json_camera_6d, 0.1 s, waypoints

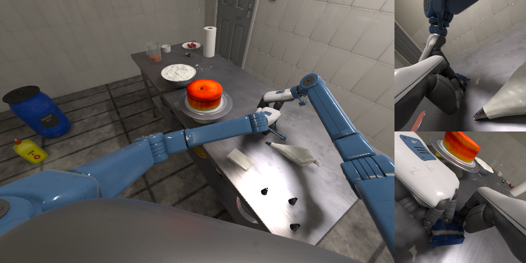R 397 -87 919, -8 70 71, -83 -44 34, 0, tips 14 70 171, 26 70 178, 4 76 179, -18 70 173, -39 72 155. L 398 -12 863, 30 46 84, -56 79 -24, 0, tips 30 -62 114, 25 -65 176, 8 -62 105, -14 -57 94, -31 -55 84. Camera 653, 0 -67 -75
{"right": {"position": [0.397, -0.087, 0.919], "rotation": [-0.552, 0.568, -0.611, -0.830, -0.441, 0.342], "gripper": 0.000, "thumb": [0.014, 0.070, 0.171], "index": [0.026, 0.070, 0.178], "middle": [0.004, 0.076, 0.179], "ring": [-0.018, 0.070, 0.173], "little": [-0.039, 0.072, 0.155]}, "left": {"position": [0.398, -0.012, 0.863], "rotation": [0.777, 0.392, -0.492, -0.556, 0.795, -0.244], "gripper": 0.000, "thumb": [0.030, -0.062, 0.114], "index": [0.025, -0.065, 0.176], "middle": [0.008, -0.062, 0.105], "ring": [-0.014, -0.057, 0.094], "little": [-0.031, -0.055, 0.084]}}

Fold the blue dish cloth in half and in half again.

{"right": {"position": [0.397, -0.082, 0.924], "rotation": [-0.553, 0.560, -0.618, -0.830, -0.436, 0.347], "gripper": 0.000, "thumb": [0.026, 0.094, 0.159], "index": [0.028, 0.051, 0.169], "middle": [0.007, 0.063, 0.173], "ring": [-0.018, 0.070, 0.173], "little": [-0.039, 0.072, 0.155]}, "left": {"position": [0.404, -0.009, 0.863], "rotation": [0.780, 0.392, -0.488, -0.552, 0.798, -0.241], "gripper": 0.000, "thumb": [0.030, -0.063, 0.114], "index": [0.024, -0.071, 0.178], "middle": [0.008, -0.062, 0.105], "ring": [-0.014, -0.057, 0.094], "little": [-0.031, -0.055, 0.085]}}
